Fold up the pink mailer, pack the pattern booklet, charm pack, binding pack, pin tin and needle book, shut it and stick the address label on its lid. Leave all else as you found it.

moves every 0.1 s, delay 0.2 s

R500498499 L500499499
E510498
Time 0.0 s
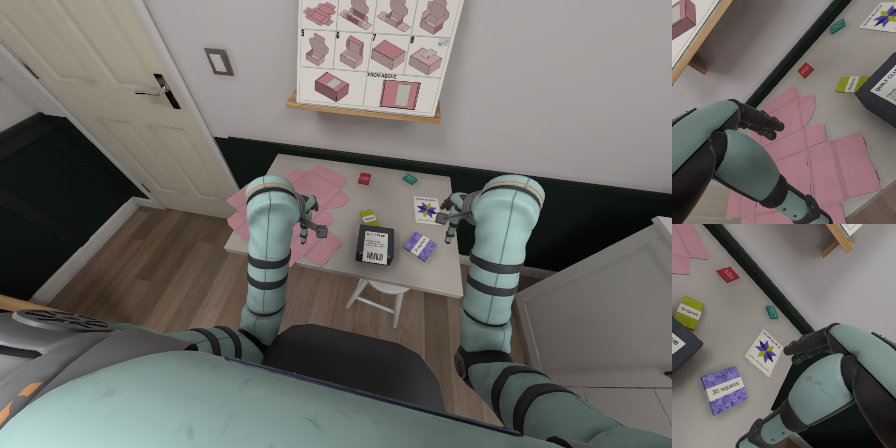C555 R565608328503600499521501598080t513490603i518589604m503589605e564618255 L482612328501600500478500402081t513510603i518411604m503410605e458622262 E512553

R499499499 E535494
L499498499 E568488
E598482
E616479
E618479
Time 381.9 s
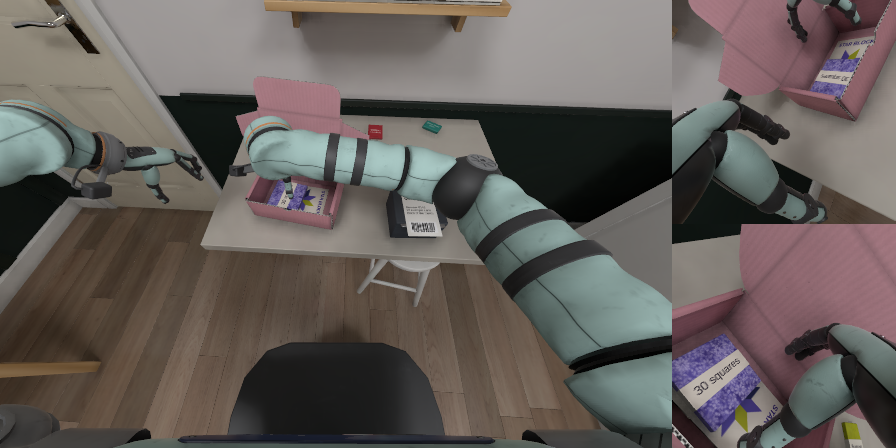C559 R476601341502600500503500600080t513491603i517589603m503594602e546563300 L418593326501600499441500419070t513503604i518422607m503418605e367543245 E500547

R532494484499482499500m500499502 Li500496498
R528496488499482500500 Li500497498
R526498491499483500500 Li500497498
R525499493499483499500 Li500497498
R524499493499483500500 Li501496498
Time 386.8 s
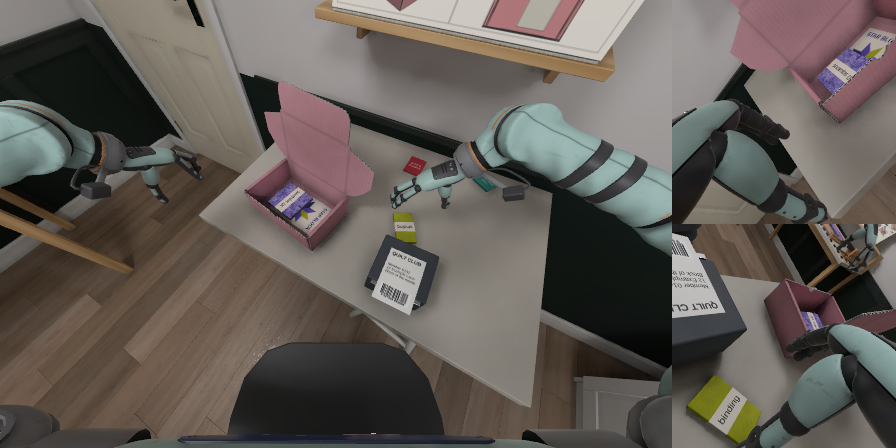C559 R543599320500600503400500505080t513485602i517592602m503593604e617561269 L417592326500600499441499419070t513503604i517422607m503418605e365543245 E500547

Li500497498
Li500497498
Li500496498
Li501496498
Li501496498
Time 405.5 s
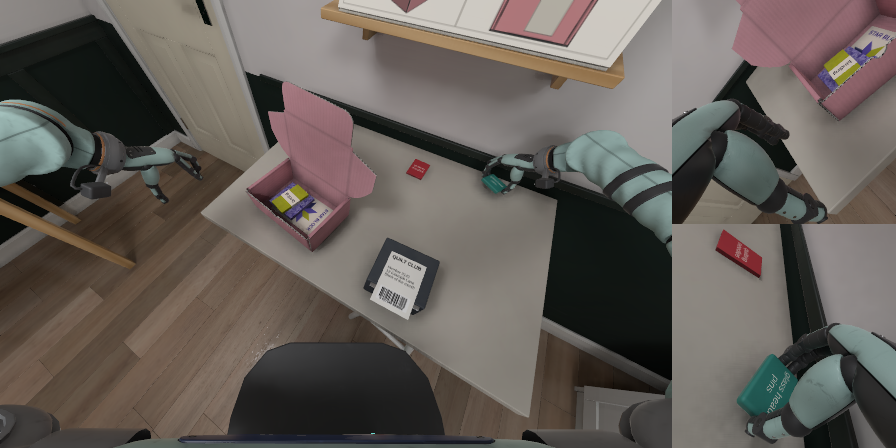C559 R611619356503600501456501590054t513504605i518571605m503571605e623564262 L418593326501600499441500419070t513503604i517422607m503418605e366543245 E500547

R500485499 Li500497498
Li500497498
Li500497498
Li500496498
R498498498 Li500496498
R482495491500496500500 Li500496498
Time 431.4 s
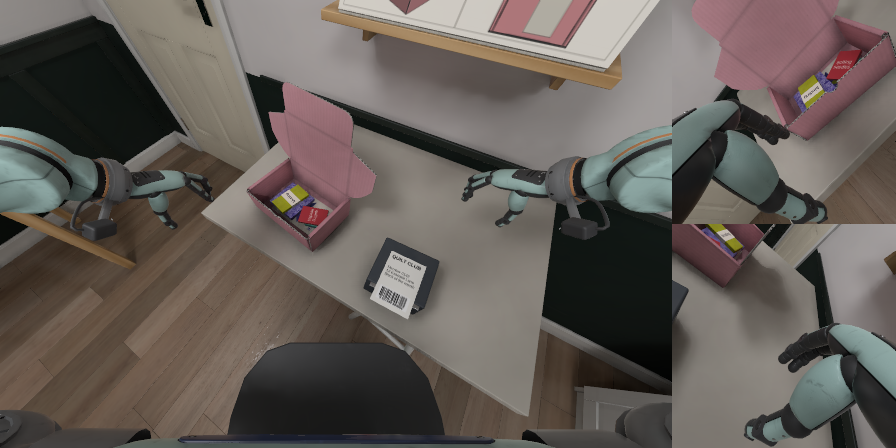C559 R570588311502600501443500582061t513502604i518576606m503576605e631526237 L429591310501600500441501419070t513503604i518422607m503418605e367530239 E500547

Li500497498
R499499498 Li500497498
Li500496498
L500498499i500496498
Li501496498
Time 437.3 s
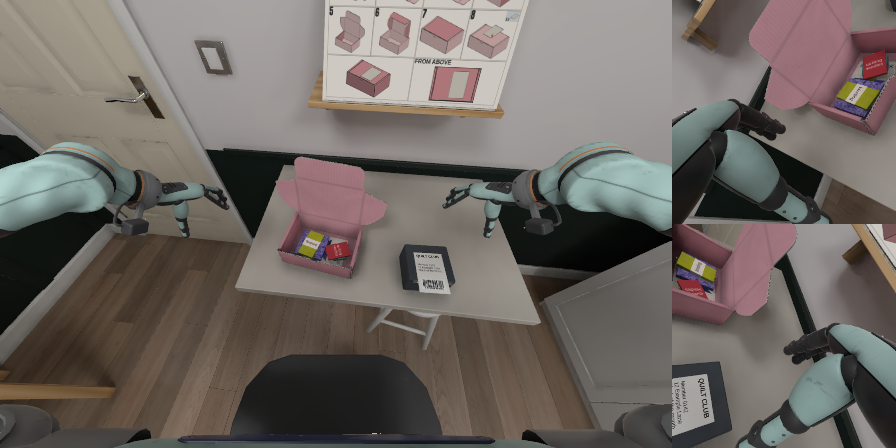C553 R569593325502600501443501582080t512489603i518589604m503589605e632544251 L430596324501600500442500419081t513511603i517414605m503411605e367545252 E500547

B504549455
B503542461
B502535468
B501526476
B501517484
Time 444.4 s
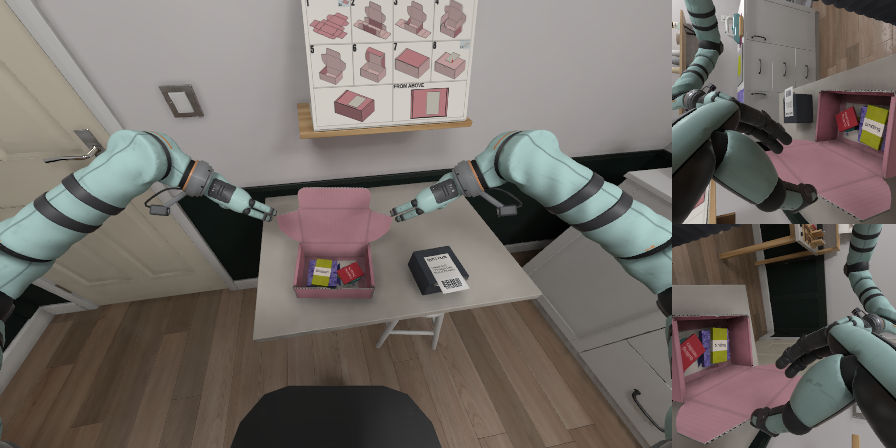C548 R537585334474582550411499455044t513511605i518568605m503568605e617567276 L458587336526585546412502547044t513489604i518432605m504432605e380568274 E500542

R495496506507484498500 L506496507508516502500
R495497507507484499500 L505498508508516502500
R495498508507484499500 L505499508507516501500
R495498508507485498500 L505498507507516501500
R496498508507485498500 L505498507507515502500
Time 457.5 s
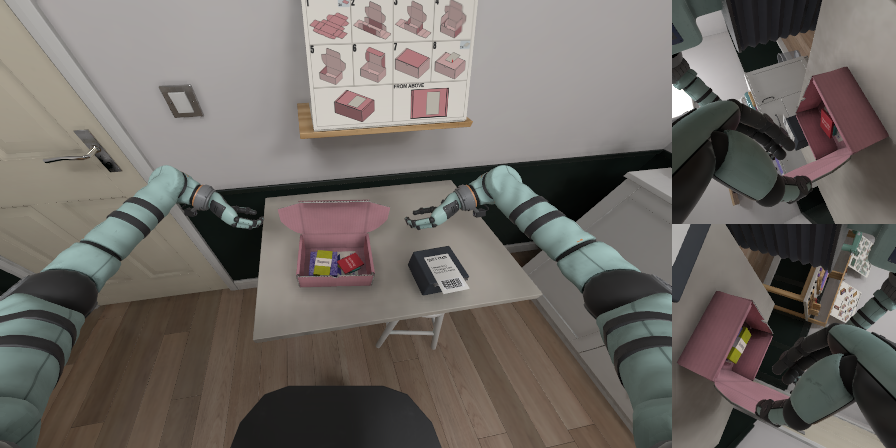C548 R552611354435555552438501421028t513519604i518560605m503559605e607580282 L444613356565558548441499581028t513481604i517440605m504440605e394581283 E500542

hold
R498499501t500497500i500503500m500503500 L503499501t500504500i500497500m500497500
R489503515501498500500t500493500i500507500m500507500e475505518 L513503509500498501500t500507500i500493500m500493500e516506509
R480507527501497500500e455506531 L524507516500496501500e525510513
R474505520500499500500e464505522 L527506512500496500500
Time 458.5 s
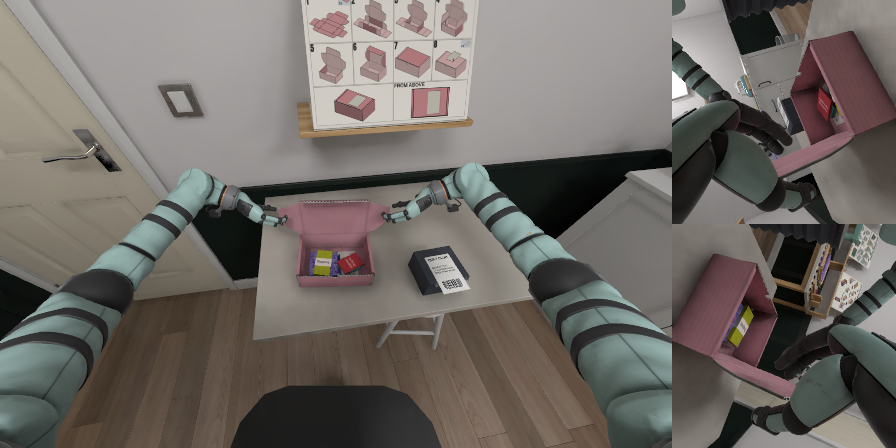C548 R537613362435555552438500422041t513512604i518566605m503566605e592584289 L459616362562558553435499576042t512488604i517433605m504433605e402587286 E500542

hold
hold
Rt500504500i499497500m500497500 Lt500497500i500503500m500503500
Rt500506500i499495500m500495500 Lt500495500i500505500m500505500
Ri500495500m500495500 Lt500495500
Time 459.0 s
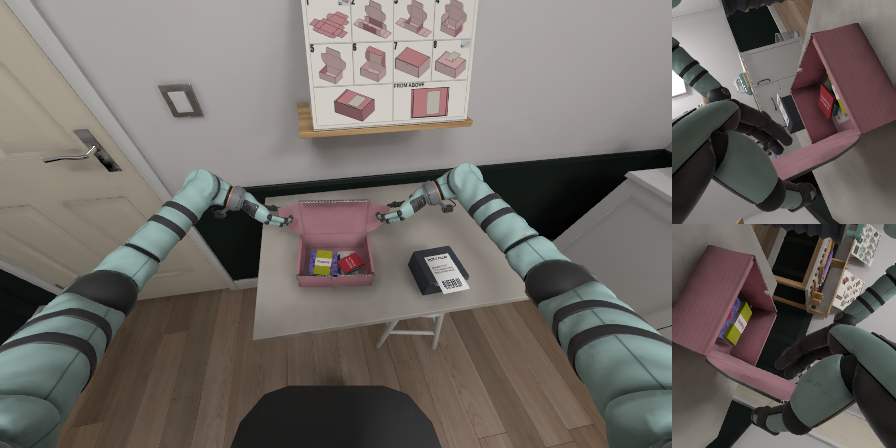C548 R535613362435555553437501422041t513512604i518566605m503566605e591585289 L462616362561558553435499576042t512488604i517433605m504433605e403588286 E500542

Rt500505500i500495500m500495500 Lt500496500i500505500m500505500
Rt500504500i500495500m500495500 Lt500496500i500505500m500505500
Rt500504500i500496500m500495500 Li500505500m500505500
Rt500504500i500495500m500495500 Lt500496500i500505500m500505500
Rt500504500i500495500m500495500 Li500505500m500505500
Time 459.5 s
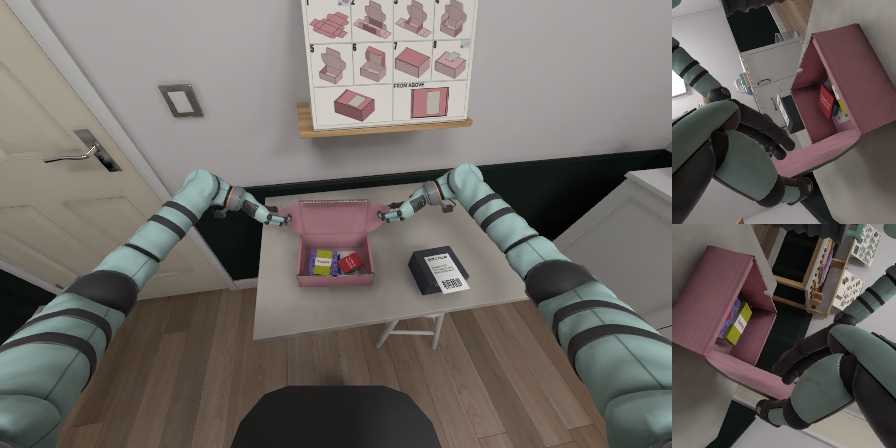C548 R535613362435555553437501422026t513520604i518559605m503559605e591585289 L462616362561558553435499576028t513481604i517441605m504441605e403588286 E500542

Rt500504500i500495500m500495500 Lt500496500i500505500m500505500
Rt500504500i500495500m500495500 Lt500496500i500505500m500505500
Rt500504500i500495500m500495500 Lt500496500i500505500m500505500
Rt500505500i500495500m500495500 Lt500496500i500505500m500505500
Rt499500500i500495500m500499500 Lt500495500i500505500m500505500
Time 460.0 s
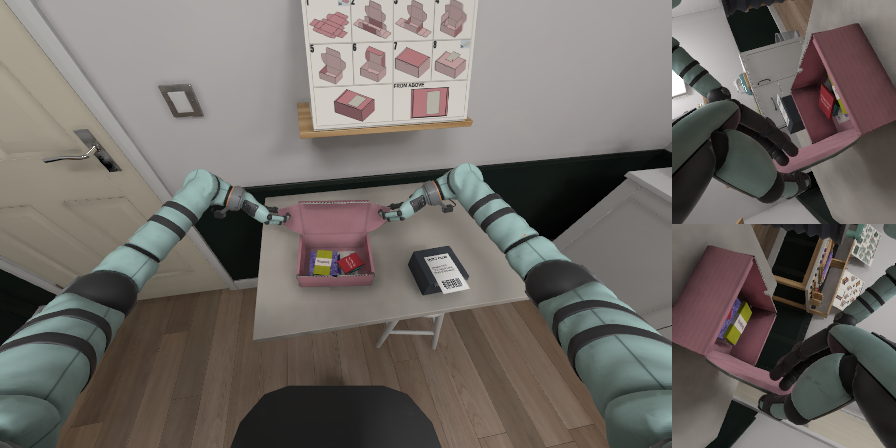C548 R535613362435555553437501422014t513525605i518551605m503551605e591585289 L462616362561558553435499576016t513477604i517449605m504449605e403588286 E500542

Ri500495500m500500499 Lt500501500i500505500m500505500
Rt500499499i500495500 Li500506500m500500499
Rt500505499i500498499m500498499 Lt500495499i500502499m500502499
Rt501511497i500496498m500496499 Lt501487497i500505497m500503498
Rt502517495i499493496m500494498 Lt502482495i499508495m500506498
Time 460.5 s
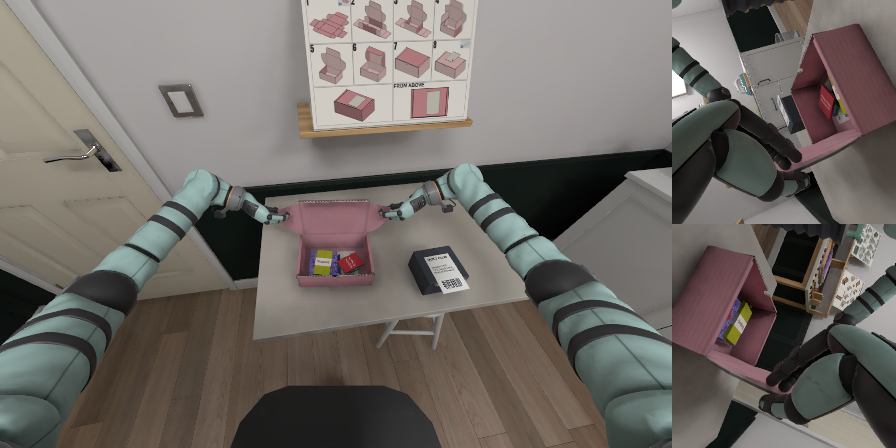C548 R535613362435555553437501422009t512525604i518544606m503550605e591585289 L462616362562558553435499576010t513477605i517456606m504452605e403588286 E500542

Rt502516494i499493496m500493497 Li499507495m500508497
Rt501513496 Li499508496m500509496
Ri500492497m501493497 Lt501488496
Rt501511496
R500498498500502500500t501512496m501493497 L500498498500498500500i501507497
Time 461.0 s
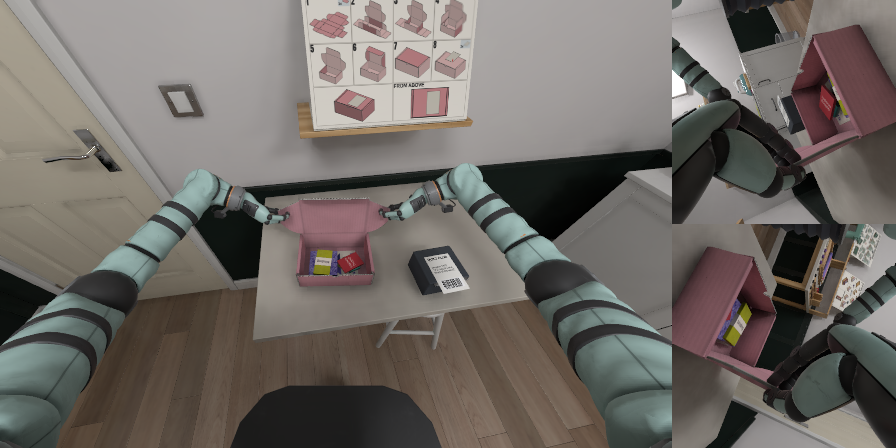C548 R534613362435555553438501422002t513531603i517543604m503549605e591585289 L462616362562558553435500576002t513470604i516458604m503453606e403588286 E500542

R498500491500508500500 L502499492500492500500
R495500484500514500500 L504499485500486500500
R494500482500517500500 L506499482500483500500
R493500484500517500500 L507499484500483500500t502487495i499505498m501508496
R492500487500517500500 L508499487501483500500
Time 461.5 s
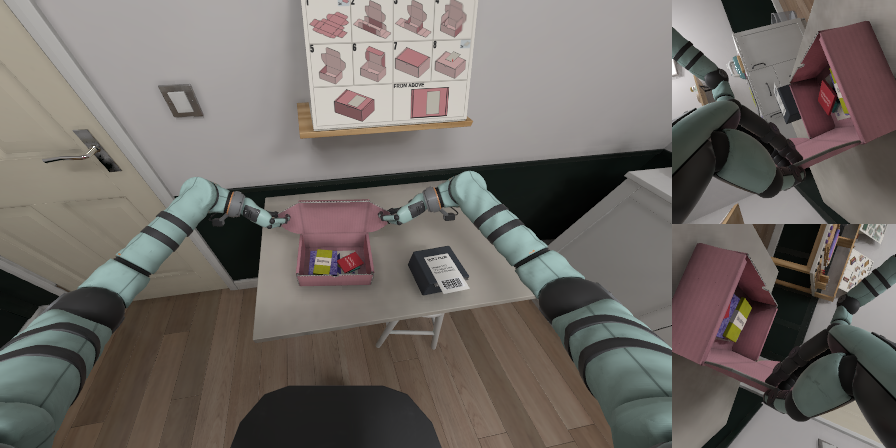C548 R533613358444555561427501432001t512530604i518541604m504547604e596589284 L463616358553559561425499566001t512470604i518460603m503454605e399591280 E500542

R491500488500517501500 L509499489501483500500e490505484
R490500489500516501500t503513495i499495497 L511500490500484499500e492502488
R490500490500516500500 L512500490500484499500e496504490
R489501491500516500500t503514495m500498499 L513500491500484500500t502486495m500504498
R487500492501516501500 L514500492500484500500
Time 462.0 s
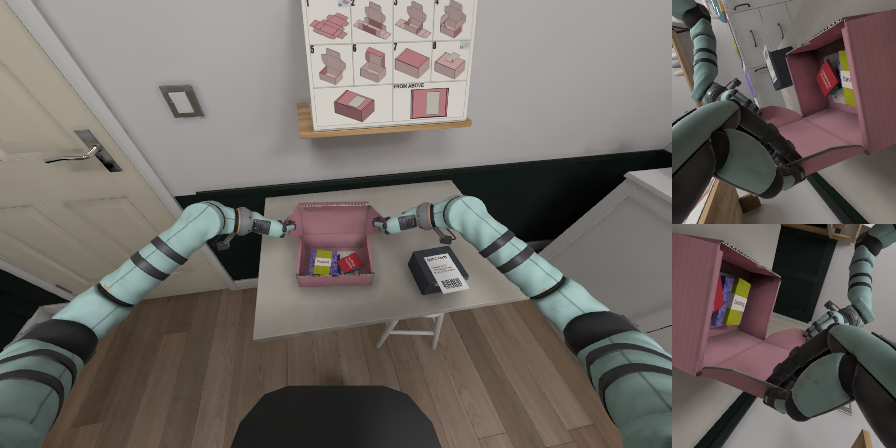C548 R529614353466555576409501459000t512531604i517541603m504544604e604595273 L466617353530559575408499538000t512470604i517460604m504457604e392595270 E500542

R486501493501516500500 L514500493500484500500
R486501494500517500500 L514499495500483500500
R486500495501517500500 L514499497501483500500
R485500497502516500500 L514499499503483500500
R486502497504516501500 L513501498504484500500
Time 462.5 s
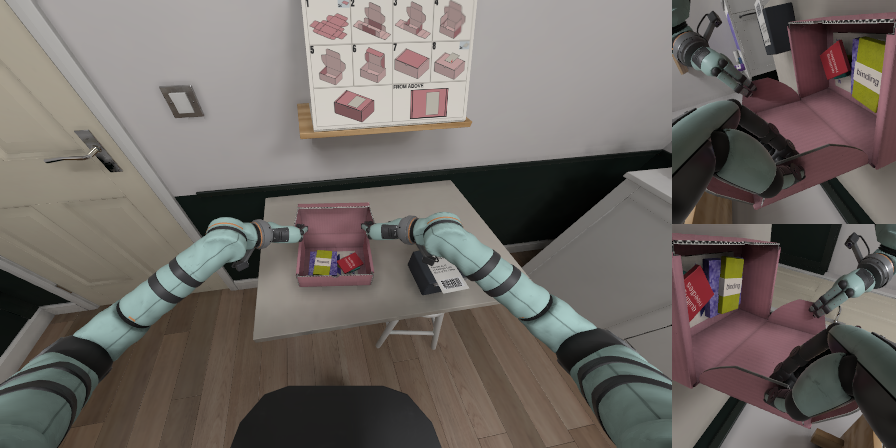C548 R523614350492555583401501489000t512532603i517542604m504544603e602601269 L473617350506558581400499507000t513469603i517459604m504458604e396602266 E500542

R488504495505514501500t503512496i500492497m500499500 L511503495505487500500
R494510488509506500500 L506509488509494501500
R500516482513498499500 L502515482513501501500t501488496i499507496m500502499
R503520481514495498500 L499519480514505502500
R503522483514493498500 L497521482514507503500
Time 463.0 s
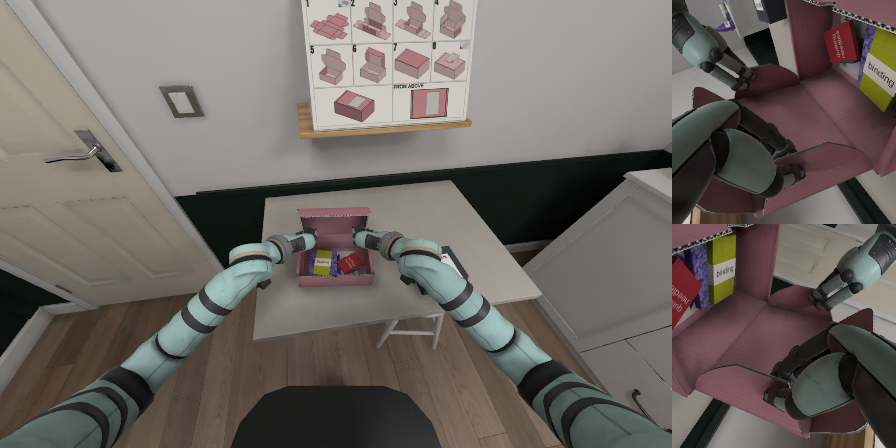C548 R518617346508544589400499509000t513532603i519543604m504544604e588615260 L477620347490548587401501487000t513469603i517458604m504458603e411616258 E500542

R504523486514492498500 L495522485514508503500i500509496
R505522489513492497500 L495521488513508503500
R504514494508494498500i498491496 L497513493508506502500
hold
R500501500
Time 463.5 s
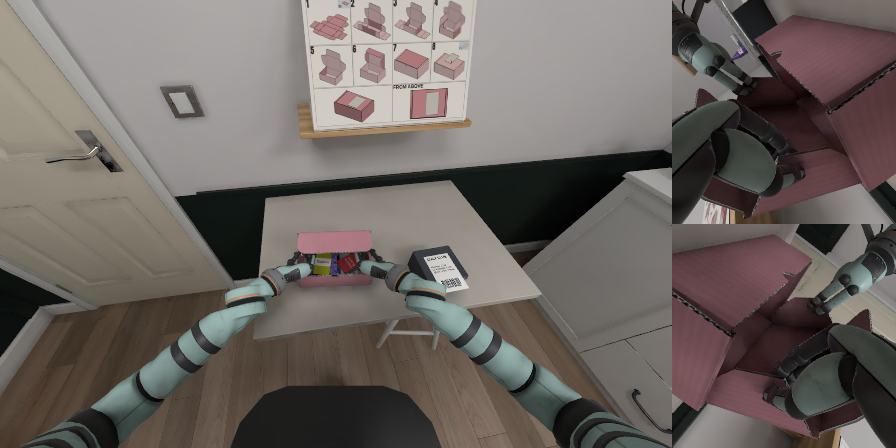C548 R520627339496520598400501496000t514532604i519543605m504543603e595616247 L476629339500524597400498501000t513469603i518458604m504458603e404618244 E500542

L500500500
Lt501490497i499507498
Lt500497499i500502499m500501500
Rt501511496i499490495 Lt500501500i500499500m500499500
Lt500501500m500498500
Lt500501500i500498500m500497500
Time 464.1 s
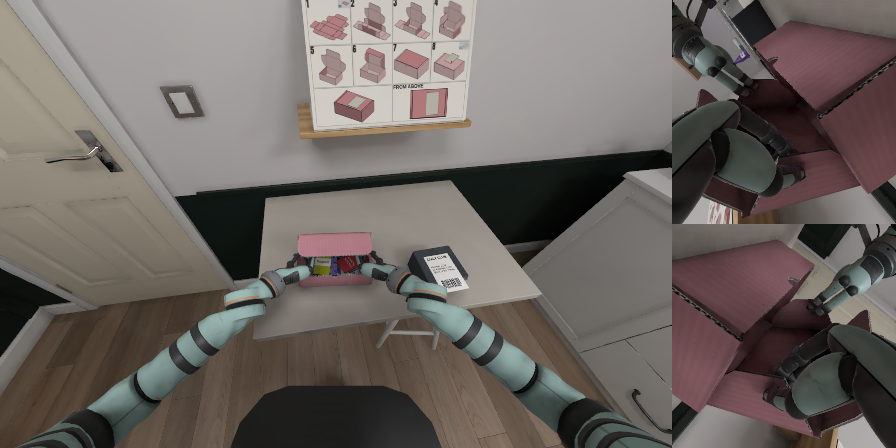C548 R520628339495519598400501495000t513532603i518543605m504544604e597616246 L476630339501523597400498502000t513470604i518457605m504458604e403617243 E500542

Lt500502500i500497500m500497500
Lt500505500i500492500m500493501
Lt501506500i500492500m500492501
Rm500501500 Lt501505500i500493501m500493501
Lt500504500i500496501m499496501
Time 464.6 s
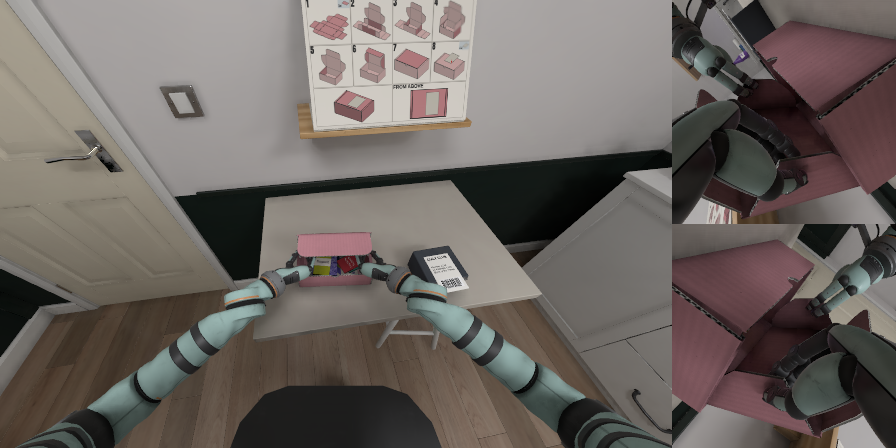C548 R520628338495519598400501495000t513532604i519543604m504543604e597616246 L476630339501524597400498502011t512475604i518452604m504452604e403617243 E500542

Rm500499500 Lt500502500m499498501
Lt500500501i500499500
L499498497t500498500i500499500m500499500
L499496486t500497500
L500493474
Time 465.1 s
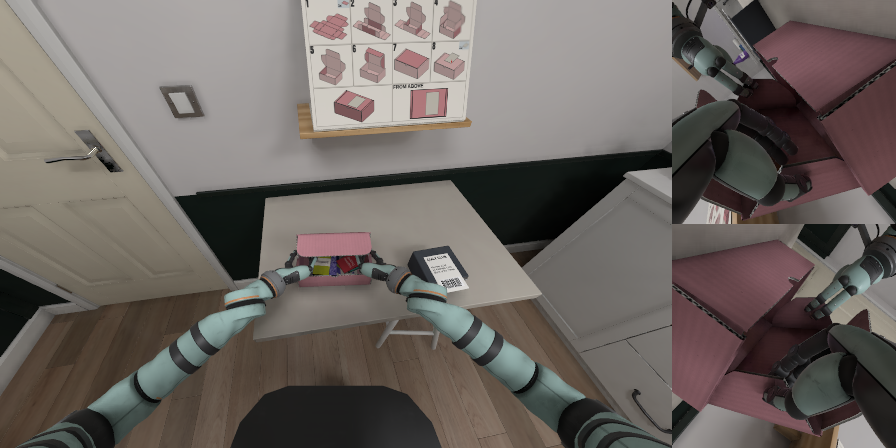C548 R520628338495519598400501495000t513532604i519543604m504544604e597616246 L476630339501524597400498502021t513480605i518446605m503446605e403617243 E500542

L500491470
L499491473499499500500
L492493484493497499500t500498500
Rm500498498 L484494494487495499500
L481495499484495499500e489493505
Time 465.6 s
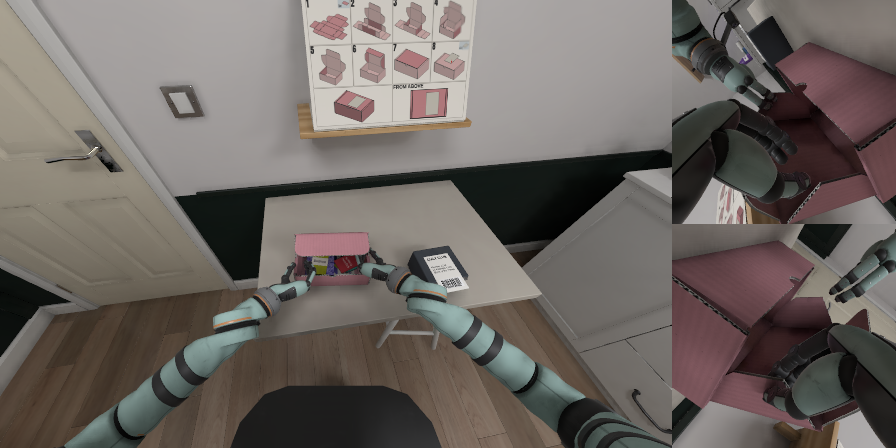C548 R520628339495519598400501495000t513532604i519542604m504544604e597616246 L475627326500526597400498501019t513477604i518446605m503446605e401618233 E500542

L481495499484494498500e490493507
L481495499484494498500e489492509
L482495500484494498500
L488491501484493498500
L493487503484492497500
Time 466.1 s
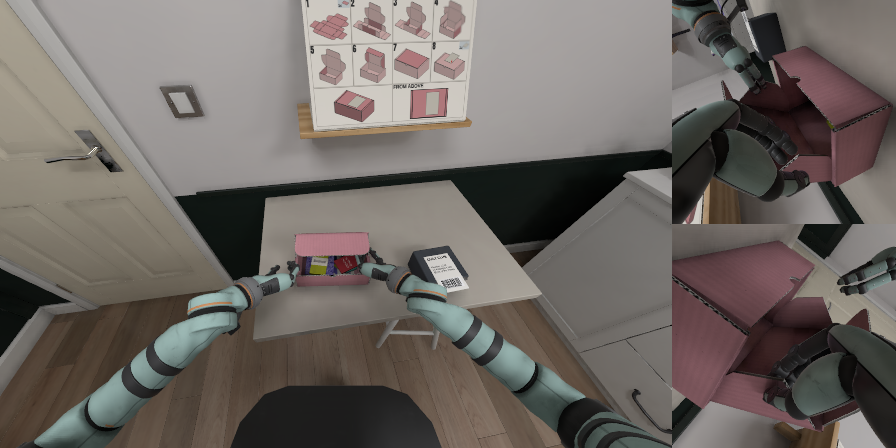C548 R520628339495519598400501495000t513532604i519542604m504544603e597616246 L464626325492554584400500490018t513476604i518446605m503446605e395614235 E500542

L496486505485492496500
L497486505485492496500
L497486505485491496500
L496486505486491497500
L496486505486492497500
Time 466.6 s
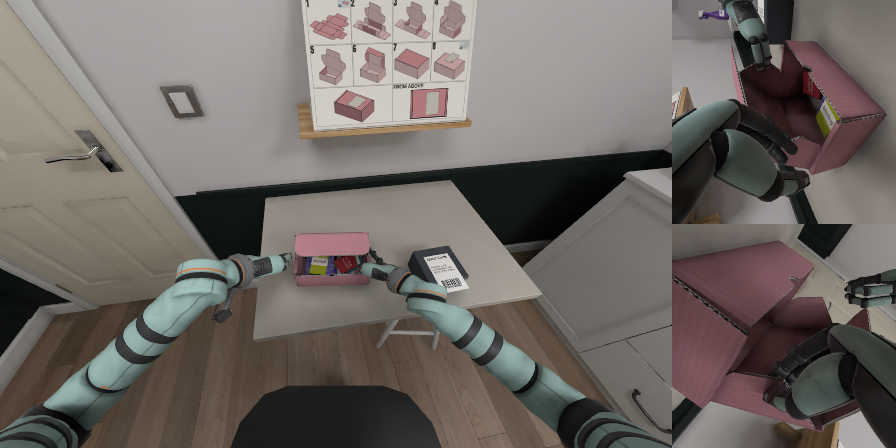C548 R520628338495519598400501495000t513532604i519542604m504544603e597616246 L460621326485577563403502475018t513476604i518446605m503446605e395611246 E500542

L496487505486493496500
L498491503491495498500
L499496501
hold
hold
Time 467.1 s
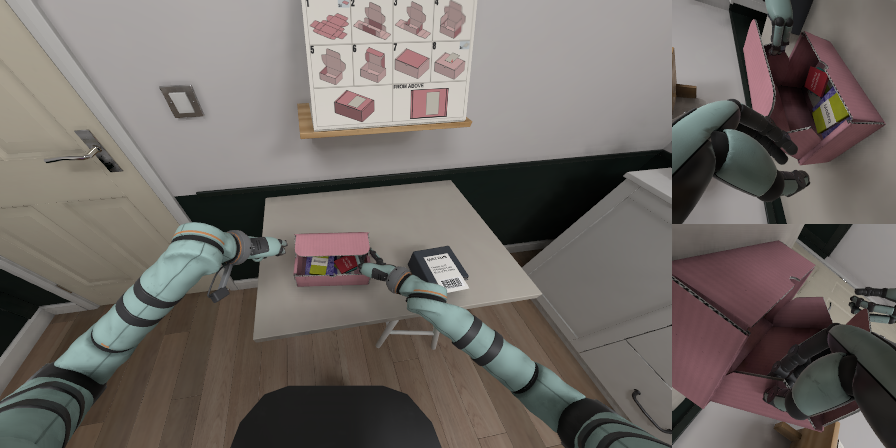C548 R520628338495519598400501495000t513532604i519542604m504544603e597616246 L459616328483589542407500463018t513476604i518446605m503446605e395606259 E500542

Rt503511496i497490495
hold
hold
L501499500
Ri500491496
hold
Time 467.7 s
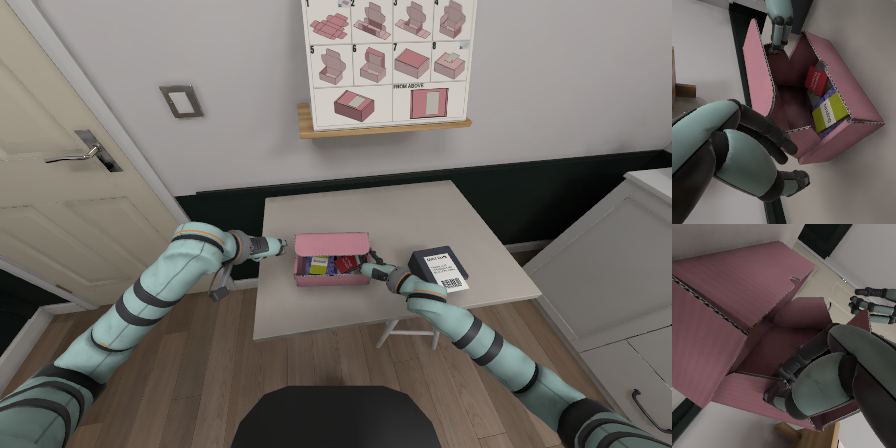C548 R520628338495519598400501495000t513532604i517542604m504544603e597616246 L459616328483589542407499463018t513476604i518446605m503446605e395606259 E500542

hold
L503492503496495496500t500506500i500494500m500494500
Rt503512496i500490496m500496499 L506486507491489493500t500511500i500488500m500488500e510496520
L507485508489488493500t500516500i500484500m500484500e511494523
L508485508489488493500t500518500i500483500m500482500
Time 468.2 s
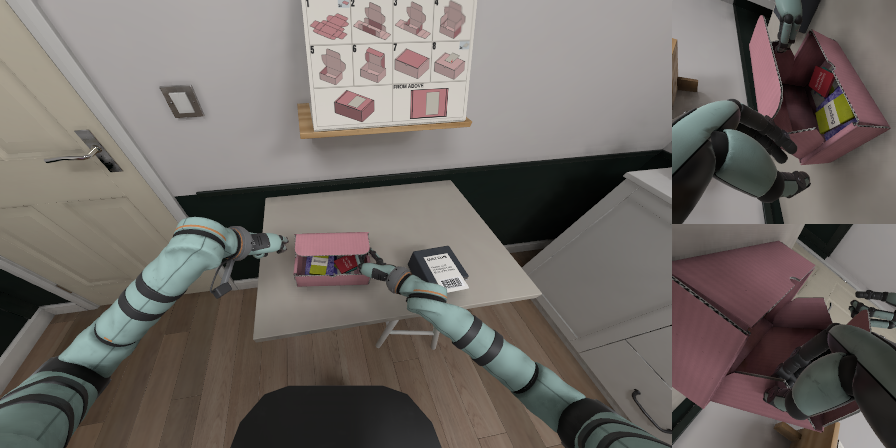C548 R520628338495519598400501495000t513532604i517543604m504544603e597616246 L460614329484591537409501458023t513479604i518443605m503443605e396606261 E500542

L508485509489488493500t500514500i500487500m500487500
L507485509489488493500
L507485509489488493500
L510487508490487493500
L518494507494485495500
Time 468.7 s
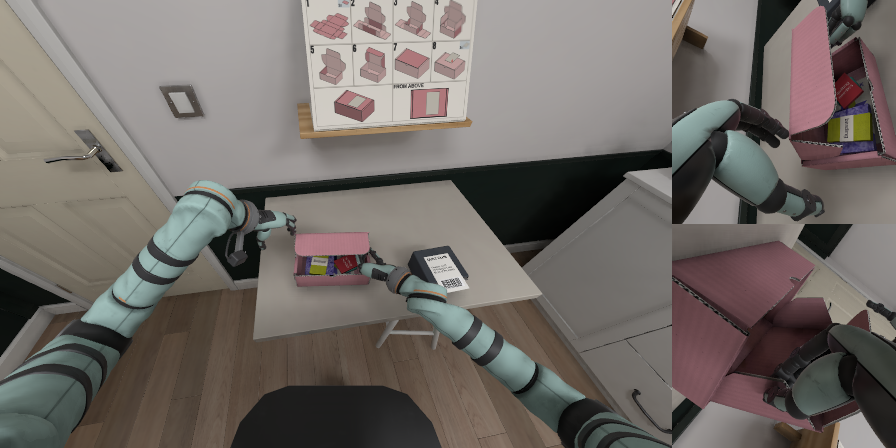C548 R520628338495519598400501495000t513532604i517542604m503543604e597616246 L464607333491599513422501437064t513499605i518423606m503422605e401600274 E500542

L526501506496484497500e523502514
L529503506497483497500e528504514
L530502506498482498500e528502514
L529502506498483498500
L530503506498483498500
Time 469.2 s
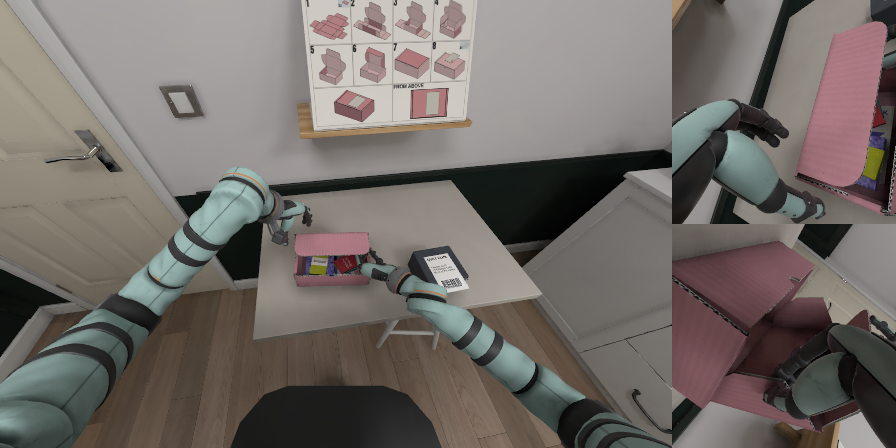C548 R520628338495519598400501495000t513532604i517542604m503543604e597616246 L477606337497600500445499417065t513499605i518422605m503422605e410598283 E500542

L535506504498483498500
Rt502512496 L537509502499484499500
L529513499498489500500
L519516498498494501500
L508510498499497500500
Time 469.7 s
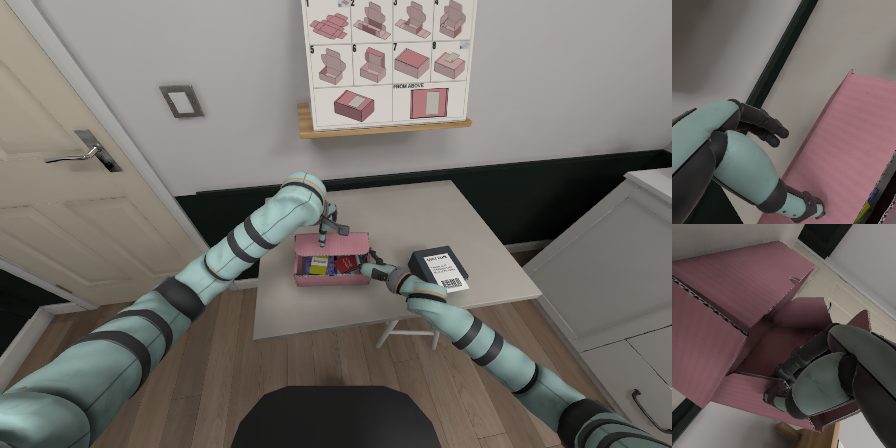C548 R520628338495519598400501495000t512532604i517542604m503543604e597616246 L495610339500600495473496404065t513499605i518422605m503422605e428597290 E500542

hold
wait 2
L500499499
hold
Rt501506498i500495498m500498499
Rt500499500i500499500m500499500 Lt501500500
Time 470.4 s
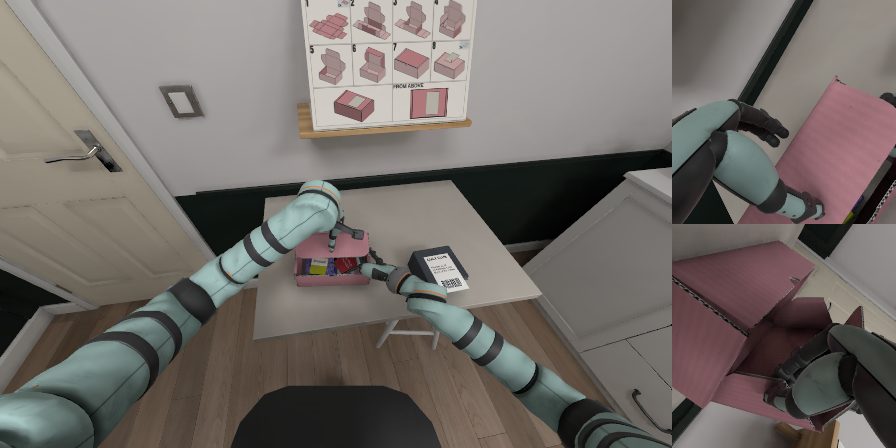C548 R520628338495519598400501495000t512531604i517543605m503543604e597616246 L499614339500600493477494403065t512500604i518422605m503422605e433599290 E500542

Ri500501500m500501500
Rt500499500i500502500m500502500
Rt500498500i500502500m500503500
Rt500497500i500503500m500503500
Rt500494500i500508500m500508500
Rt501496500i500508500m500507501
Ri500507500m500506501
hold
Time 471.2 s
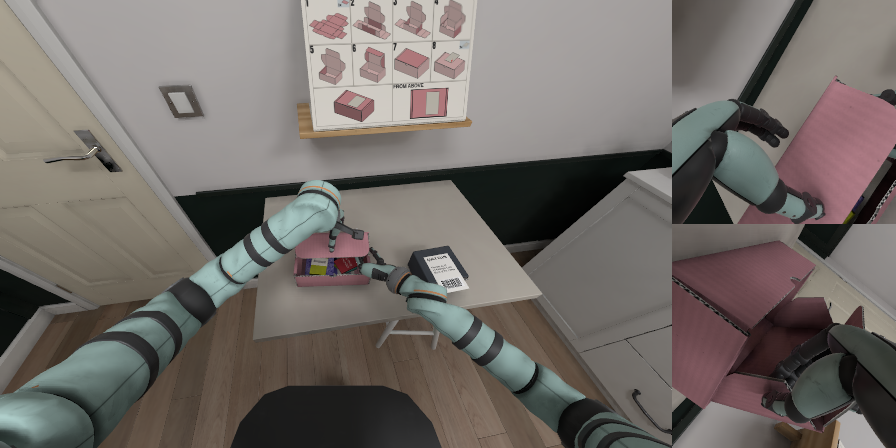C548 R520628338495519598400501495008t512527604i517547605m503548604e597616246 L499614339500600493477494403065t512500604i518422605m503422605e433599289 E500542

Lt501499500
hold
R500497492
R502495480 Lt502500500
R502493472
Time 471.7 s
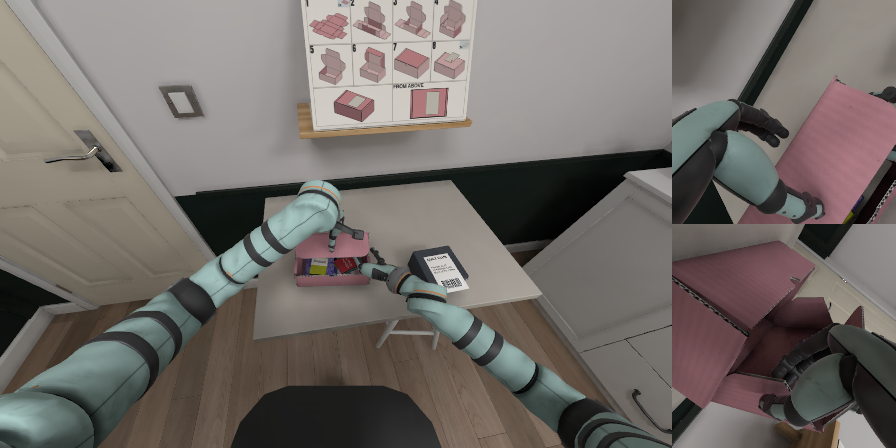C548 R520628338495519598400501495017t513524604i517554605m503554605e597616246 L499614339500600493477494403065t512500604i518422605m503422605e433599289 E500542

R501491470
R506491477497501500500 Lt501499500
R516493490490503500500
R523493499485504500500
R525493502484505500500
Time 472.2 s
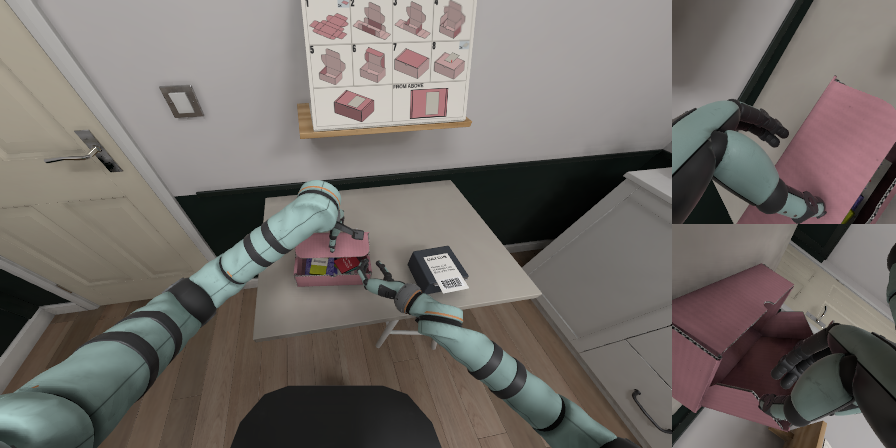C548 R522625326496522598400501495017t513524604i517554605m503554605e599616235 L499614339500600493477494403065t514500604i518422605m503422605e433599290 E500542

R525493502484505501500 Lt500500501
R525494501484505501500 Lt499499501
R520494502485504501500e516482513
R512493506485504503500
R506492510485505504500
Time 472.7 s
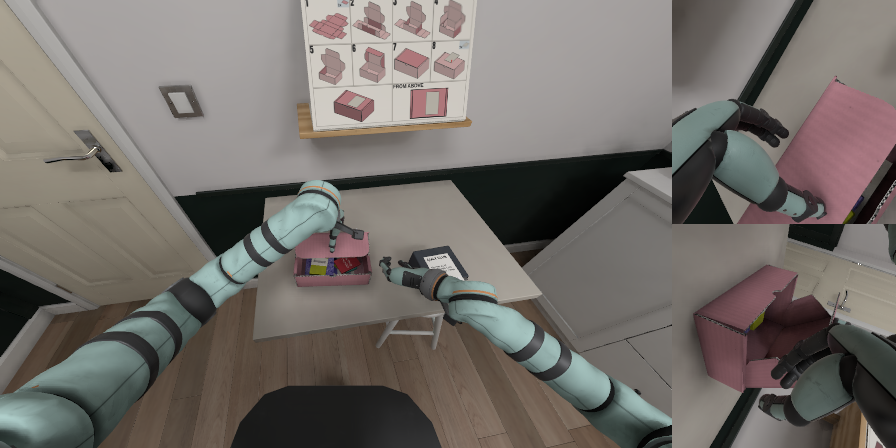C548 R537622326504552585400500505017t513524604i517554605m503554605e611606240 L499614339500600493477494403065t513500605i518422605m503422605e433599290 E500542

R503492511485505504500
R502492510485505505500 Lt500500499
R504493510485505505500
R504493511485505505500
R503493511485505505500 Lt499500500
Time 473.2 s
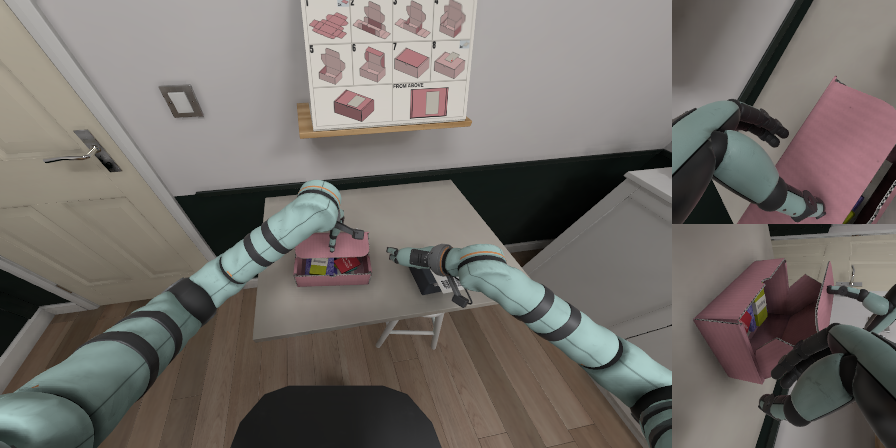C548 R541620331506575566401494515017t513524604i517554605m503554605e615598251 L499614339500600493477494403065t513500605i518422605m503422605e433599289 E500542

R502494508489504503500
R501496503495502501500
hold
hold
hold
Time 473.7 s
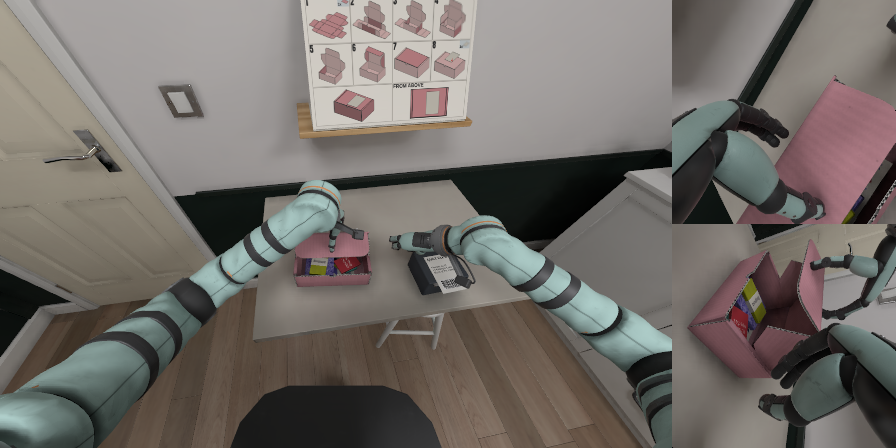C548 R542618335505587550403492523017t513524604i517554605m503554605e615592260 L499614339500600493477494403065t513500604i518422605m503422605e433599289 E500542

hold
R498499499
hold
R498498499
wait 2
R499502511494501503500t500496500i501504500m500504500
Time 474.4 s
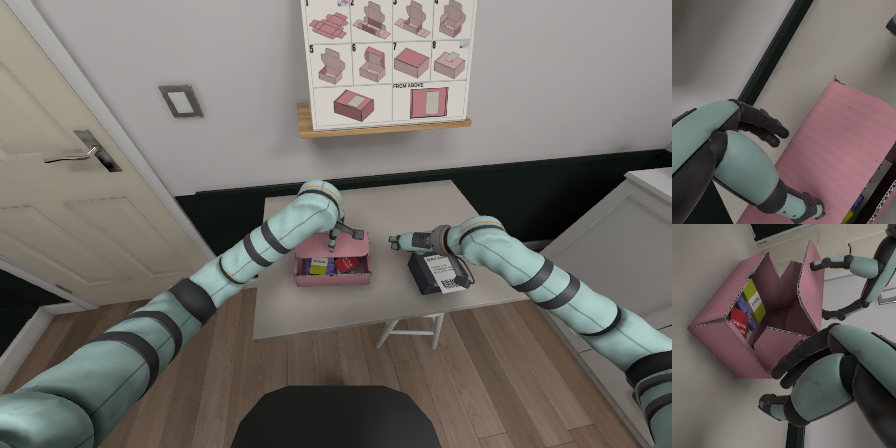C548 R542618335505586550403492523017t513524604i517554605m503554605e615592260 L499614339500600493477494403065t512500604i518422605m503422605e433599289 E500542

R499505523487501506500t500490500i501510500m500510500 Lt500499500
R499506527485501507500t500486500i500514500m500515500e485498525
R499506528486502507500t500483500i500517500m500517500e482500525
R499506527486503507500t500482500i500518500m500517500
R500506527486502507500t500483500i500518500m500518500
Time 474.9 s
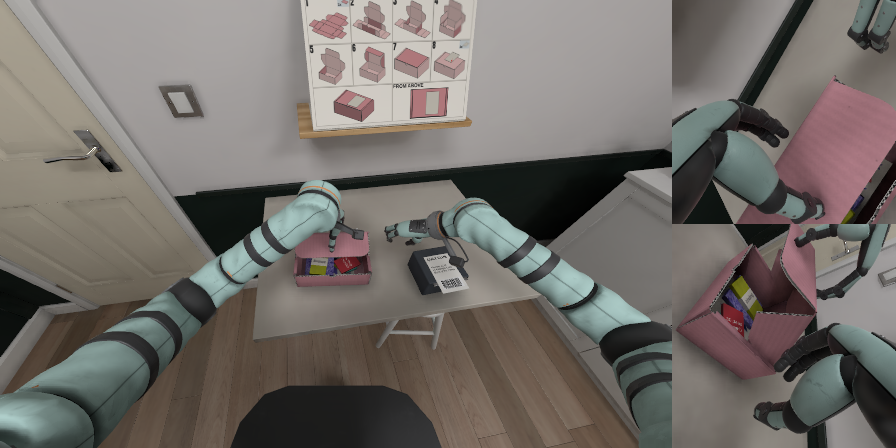C548 R542621345497594533404488526039t513514604i518565605m503566605e611591268 L499614339500600493477494403065t513500604i518422605m503422605e433599289 E500542

R498505526487502507500t500484499i500514499m500516500
R494506525488502506500i500508499
R482509526493501503500i500504499
R471513526499501501500
R468516522 L498499499500500500500
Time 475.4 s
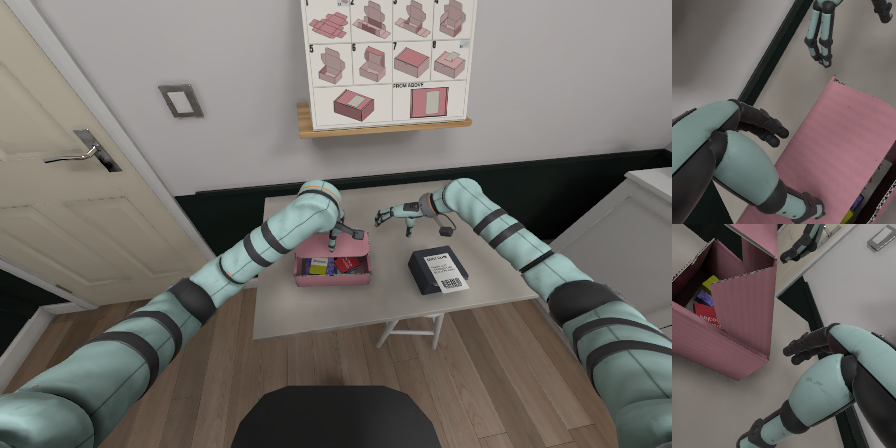C548 R540626360485599509407483533080t513490604i518588604m503589605e599589282 L499614339500600493477494403065t513500604i518422605m503422605e433599289 E500542

R470518517
R475522508
R480524499
R485522495
R489518494 L500500499501500500500
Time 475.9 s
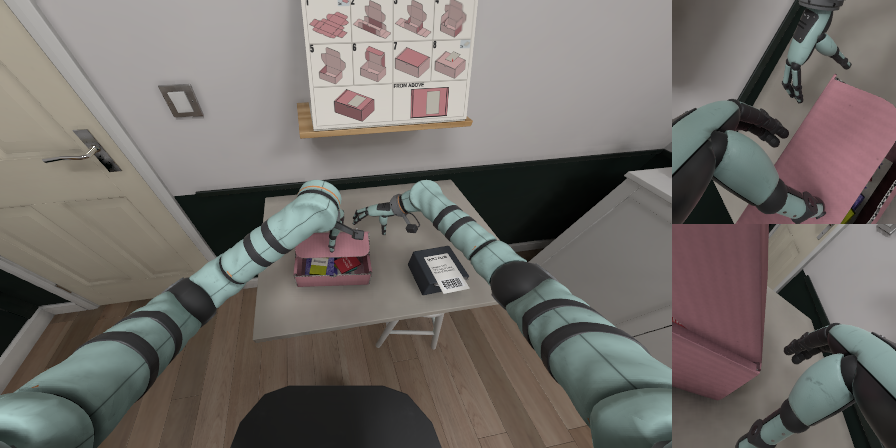C548 R525637369485599508407483534080t513490603i518589604m503590605e580590292 L499614338500600493477493403065t513500604i518422605m503422605e433599289 E500542

R494514492 L497506499505501499500
R498511491 L494513500508501498500
R500505494 L495517501507500498500t499500501
L497519503505500499500
L498519504503500499500
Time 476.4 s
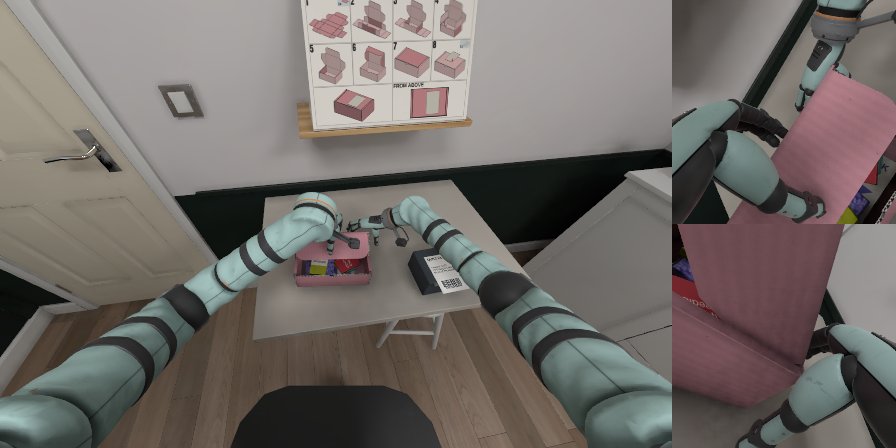C548 R521646366485598509407483534080t513490603i518589604m503590605e575595290 L498618339502600501477501403065t514499604i518422605m503422605e430601287 E500542

L498518504503500499500i500501500m500501500
L498517500507500499500t499492500i500504500m500503500
L498515496511500498500
L499514494513500497500
Ri501499500 L499514493515500496500t499493501
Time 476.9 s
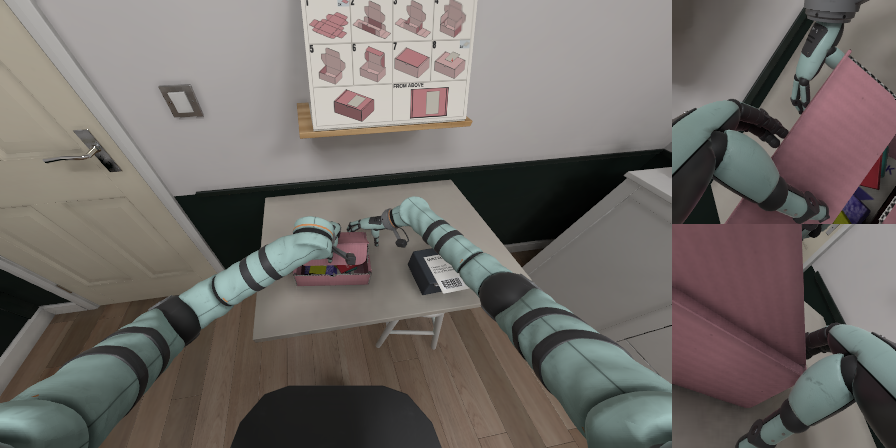C548 R521646366485598509407483534080t513490603i517590604m503590605e576595290 L497628341503599511477511403066t514502605i518423605m503424605e426604283 E500542

R499499499 L499514492515500496500
L499512491514501497500
L499508494509501498500t500496500
Ri501499500 L500503497t500498500i499502501m500501500
Ri500498501 L500500499500500500500t500499500
